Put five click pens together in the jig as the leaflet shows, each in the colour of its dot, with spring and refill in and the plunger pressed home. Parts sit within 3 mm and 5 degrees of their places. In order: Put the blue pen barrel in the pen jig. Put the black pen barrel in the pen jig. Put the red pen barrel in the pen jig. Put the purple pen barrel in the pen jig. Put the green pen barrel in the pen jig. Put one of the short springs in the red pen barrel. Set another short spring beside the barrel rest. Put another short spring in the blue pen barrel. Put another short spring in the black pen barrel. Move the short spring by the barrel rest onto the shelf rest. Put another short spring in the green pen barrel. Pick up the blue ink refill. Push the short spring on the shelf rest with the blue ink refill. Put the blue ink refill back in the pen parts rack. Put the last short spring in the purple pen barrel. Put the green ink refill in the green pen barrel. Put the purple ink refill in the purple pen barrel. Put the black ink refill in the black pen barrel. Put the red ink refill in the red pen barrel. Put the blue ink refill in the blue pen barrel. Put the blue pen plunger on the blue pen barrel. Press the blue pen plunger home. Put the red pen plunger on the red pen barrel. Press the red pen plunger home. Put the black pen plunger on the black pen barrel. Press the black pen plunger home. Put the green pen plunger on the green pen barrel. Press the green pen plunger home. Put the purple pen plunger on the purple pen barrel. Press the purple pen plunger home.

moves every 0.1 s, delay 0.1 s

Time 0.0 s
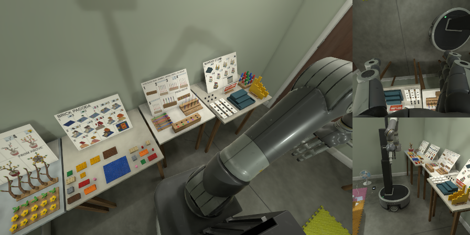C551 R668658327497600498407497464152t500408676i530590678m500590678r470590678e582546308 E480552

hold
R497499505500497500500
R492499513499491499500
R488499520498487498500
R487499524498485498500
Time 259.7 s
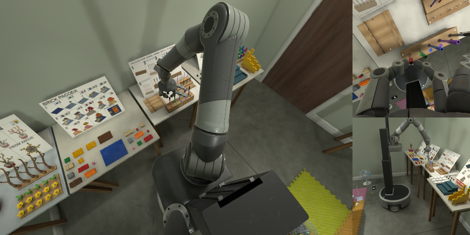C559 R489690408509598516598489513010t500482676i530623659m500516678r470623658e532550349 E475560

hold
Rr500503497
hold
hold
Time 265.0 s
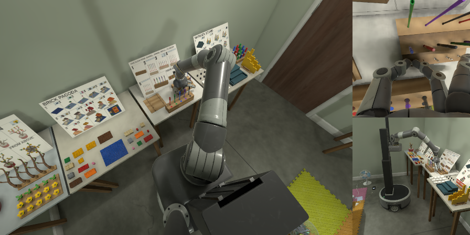C559 R509723448503598518588489546001t500488677i530622660m500512679r470624657e544590370 E475560

Ri500497503m500493496r500493506
Rt500505498i500496504m500492497r500492506
Rt500505498i500497503r500492506
Ri500496503r500492506
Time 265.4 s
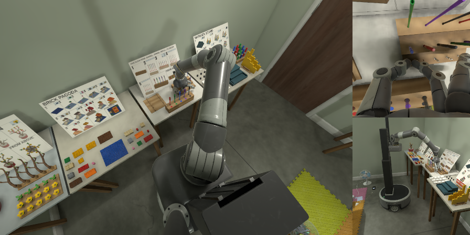C559 R509723448503598518588489546000t500488676i530618663m500510678r470617663e544590370 E475560

hold
Ri500497502r500493505
hold
Ri500497502r500495503
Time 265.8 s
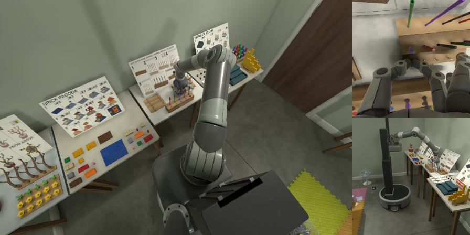C559 R509723448503598518588489546000t500488676i530613666m500510678r470609669e544590370 E475560

R500499500i500497502
R500497500
R500494499
R500491499i500498501e505496498
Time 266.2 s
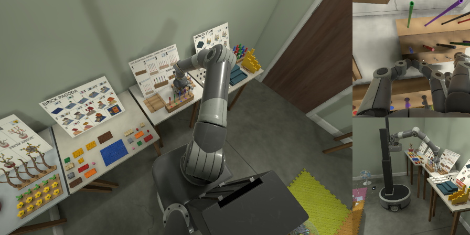C559 R509722448503598518588489546000t500489676i530610668m500510678r470606671e544590370 E475560

R500487500
R500480500
R499472499i500497501
R497464496500501500500
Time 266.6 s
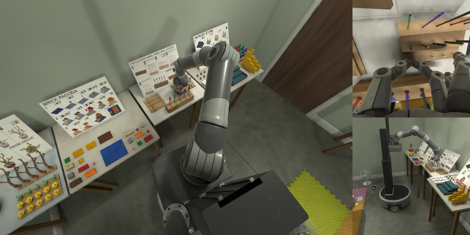C559 R509715448503598518588489546000t500489676i530608669m500509678r470606671e546586368 E475560

R496460493500502500500
R494460492499503500500e501474487
R492462490499503500500
R491465484499503500500
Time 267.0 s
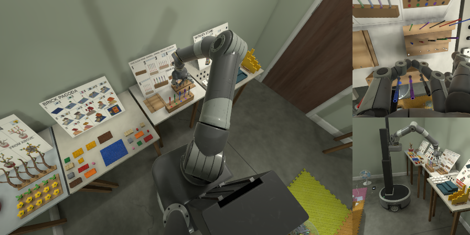C559 R506698445503598518590489543000t500489676i530606670m500509678r470606671e546574363 E475560

R490467475499504500500
R490472467499504500500
R490481462500503500500e500471479
R490493459499503500500
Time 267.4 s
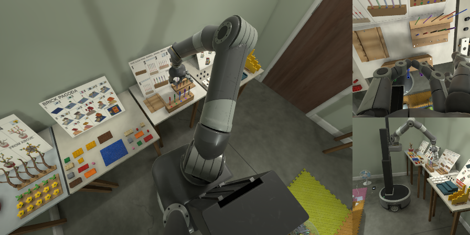C559 R502684433504598518592489538000t500489676i530606670m500509678r470606671e545560355 E475560

R492501460499504500500
R493504465
R496505471499501500500
R497509480499501500500
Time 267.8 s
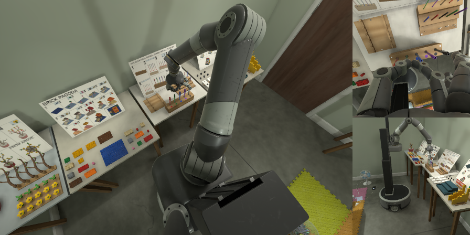C559 R499684417505598518593489534000t500489676i530606670m500509678r470606671e543550348 E475560

R498511489
R498506496
hold
hold
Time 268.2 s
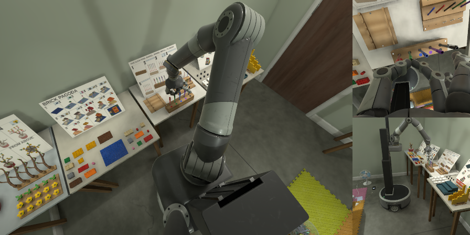C559 R498688412505598517594489533000t500489676i530606670m500509678r470606671e541549347 E475560

R500500500
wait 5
R500499501
R500497503
R499497503
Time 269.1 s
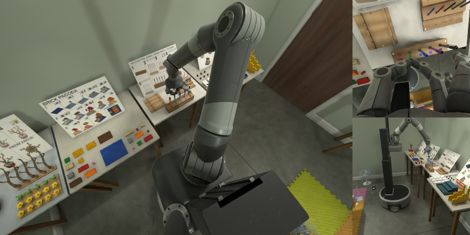C559 R498687413505598517594489533000t500489676i530606670m500509678r470606671e541549347 E475560

R499499503
R499500502
hold
hold
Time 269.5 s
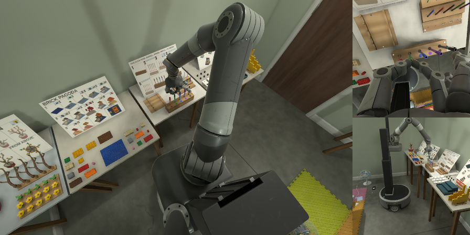C559 R498687414505598517594489533000t500489676i530606670m500509678r470606671e541550347 E475560

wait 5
R500501500
R500502500
hold
hold
R500500500
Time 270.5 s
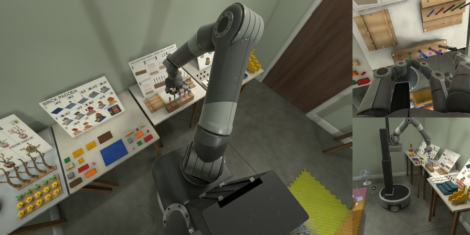C559 R498687414505598517594489533000t500489676i530606670m500509678r470606671e541550347 E475560

hold
hold
hold
R500500500
hold
hold
hold
R500500499
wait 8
R500501500
hold
R500501500
R500502500
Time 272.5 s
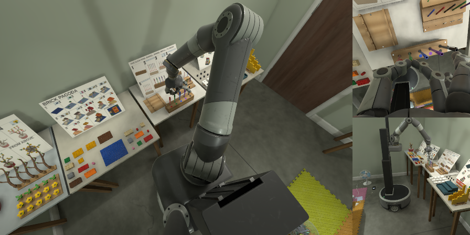C559 R498688414505598517594489533000t500489676i530606670m500509678r470606671e541550348 E475560

R500503500e503503502
R501502500
R501501500
hold
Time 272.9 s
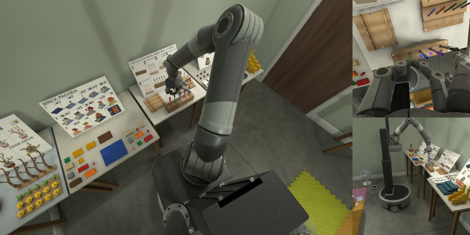C559 R498689414505598517594489533000t500489676i530606670m500509678r470606671e542551348 E475560

hold
hold
hold
hold
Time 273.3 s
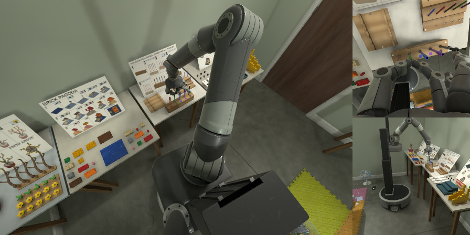C559 R498689414505598517594489533000t500489676i530606670m500509678r470606671e542551348 E475560

hold
hold
R499501500
R499501501
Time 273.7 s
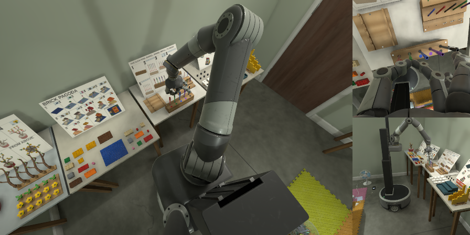C559 R498689414505598517594489533000t500489676i530606670m500509678r470606671e542551348 E475560

R499501502
R500501502i500500501
R500501501
hold
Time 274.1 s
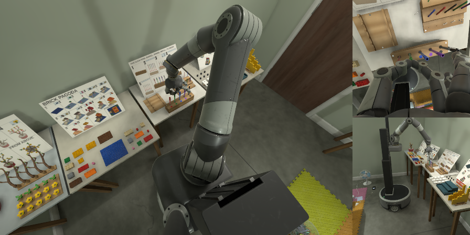C559 R498689414505598517594489533000t500490675i530606670m500507677r470606671e541551349 E475560

hold
hold
Ri500500499
hold
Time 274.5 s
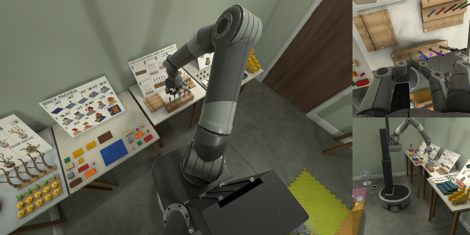C559 R498689414505598517594489533000t500490675i530606671m500507677r470606671e541551349 E475560

Ri500500499
hold
hold
Ri500500501
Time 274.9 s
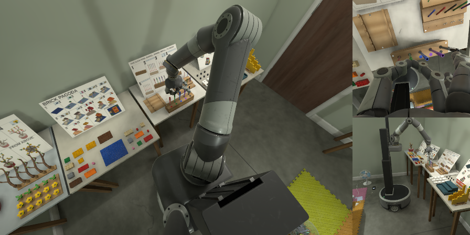C559 R498689414505598517594489533000t500490675i530605670m500507677r470606671e541551349 E475560

hold
R500502501
Ri500499500
R500503501
R500504501
hold
R499504501
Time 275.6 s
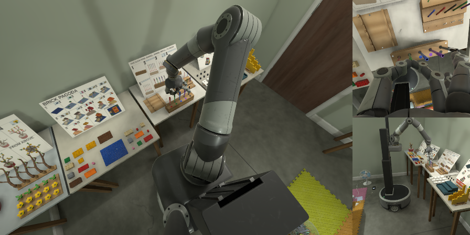C559 R498689415505598517594489533000t500490675i530605671m500506676r470606671e541552350 E475560

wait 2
Ri500501500
Rt500500499i500506497m500501500r500505497
Rt500495500i500514491m500506501r500514491
Rt500492501i500516489m500509502r500516489
Ri500514489m500510502r500513490
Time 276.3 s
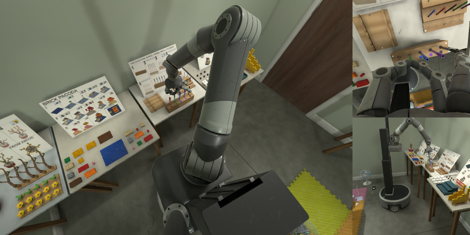C559 R497690415505598517594489533000t500488675i530614665m500508676r470615665e541552350 E475560

Rm500510503
Ri500503497m500503501r500504496
Rr500502498
Ri500502498
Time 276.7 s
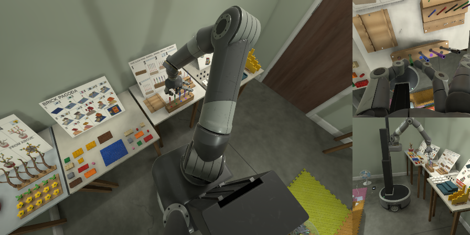C559 R497690415505598517594489533011t500482676i530623659m500517678r470623658e541552350 E475560

Rr500503497
hold
hold
Ri500503497
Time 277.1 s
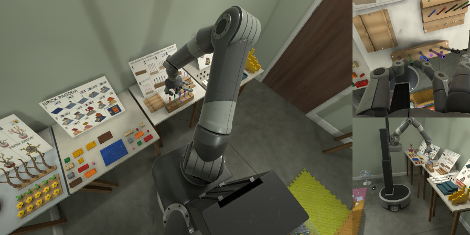C559 R497690415505598517594489533011t500482676i530623659m500517678r470622659e541552350 E475560

hold
hold
hold
hold
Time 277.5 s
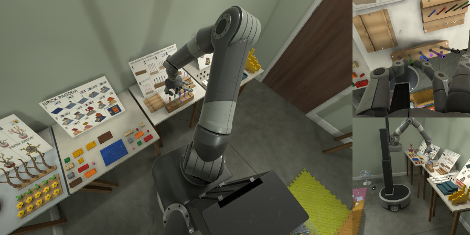C559 R497690415505598517594489533011t500482676i530622659m500516678r470622659e541552350 E475560

hold
hold
hold
hold
